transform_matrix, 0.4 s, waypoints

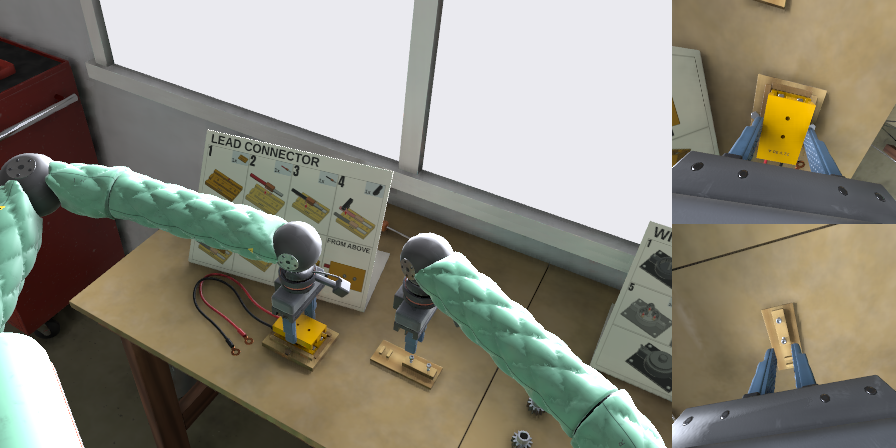R 570 -422 941, 0 0 -100, -95 32 0, 22. L 584 -200 910, -1 -1 -100, -95 32 0, 55. Base. Camera -182 -423 1858, 74 15 -65, 21 -98 1
right matrix: -0.323 -0.946 -0.001 0.570 -0.946 0.323 0.004 -0.422 -0.004 0.002 -1.000 0.941; gripper: 0.022
left matrix: -0.324 -0.946 -0.007 0.584 -0.946 0.324 -0.012 -0.200 0.014 0.002 -1.000 0.910; gripper: 0.055
base: 0.000 0.000 0.000

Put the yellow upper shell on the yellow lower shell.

left matrix: -0.324 -0.946 -0.006 0.584 -0.946 0.324 -0.013 -0.199 0.014 0.002 -1.000 0.904; gripper: 0.046
